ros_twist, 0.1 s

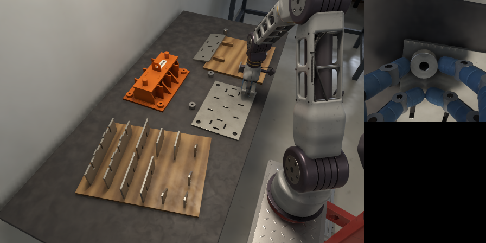R 556 -439 25, 0 0 -100, -18 98 0, 28, tips 18 -23 146, 18 21 146, -18 7 142, -18 -9 142. Base. Camera 468 493 840, 26 -60 -75, -92 -40 0

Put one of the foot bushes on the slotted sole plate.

twist: {linear: {x: 0.000, y: 0.000, z: 0.033}, angular: {x: 0.00, y: 0.00, z: 0.00}}
gripper: {position: 0.038}
thumb: {thumb_x: 0.000, thumb_y: -0.013, thumb_z: 0.008}
index: {index_x: 0.000, index_y: 0.000, index_z: 0.000}
middle: {middle_x: 0.000, middle_y: 0.084, middle_z: 0.020}
ring: {ring_x: 0.000, ring_y: -0.074, ring_z: 0.020}
cmd_vel: {linear: {x: 0.000, y: 0.000}, angular: {z: 0.00}}
